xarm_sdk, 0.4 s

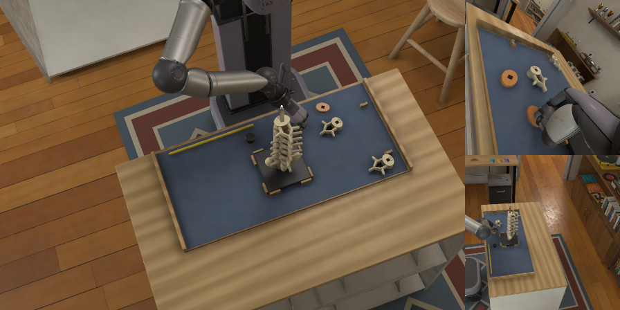R 360 -19 812, -5 7 -100, 87 50 0, 0, tips 18 37 67, 14 44 105, 5 37 62, -8 34 55. Base. Camera 1181 -386 2475, -43 8 -90, 33 94 -7
arm.set_servo_cartesian([360.1, -19.2, 812.2, -179.8, -5.0, 120.0])
arm.set_gripper_position(0)
arm.move_thumb(17.8, 37.3, 67.2)
arm.move_index(13.9, 43.8, 105.4)
arm.move_middle(4.9, 36.8, 62.5)
arm.move_ring(-8.4, 33.9, 55.5)
base.move(0.0, 0.0, 0.0)

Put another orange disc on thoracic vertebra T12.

arm.set_servo_cartesian([368.7, -32.5, 846.4, -180.1, -19.6, 116.7])
arm.move_thumb(17.7, 37.4, 67.2)
arm.move_index(14.3, 41.1, 104.6)
arm.move_middle(5.1, 36.7, 62.9)
arm.move_ring(-8.3, 33.9, 55.2)
base.move(0.0, 0.1, 0.0)
